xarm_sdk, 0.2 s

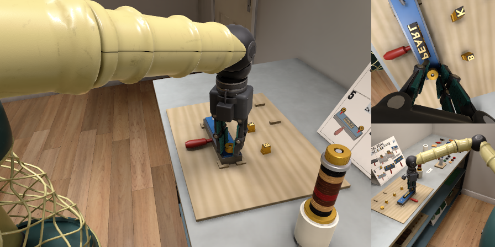R 825 -107 60, 0 0 -100, 89 -46 0, 27. Camera 747 -606 468, -4 82 -57, 100 -1 -8
arm.set_servo_cartesian([825.5, -107.0, 59.6, 179.9, 0.0, 62.9])
arm.set_gripper_position(204)

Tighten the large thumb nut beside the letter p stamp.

arm.set_servo_cartesian([825.8, -107.3, 58.8, 179.9, 0.0, 88.6])
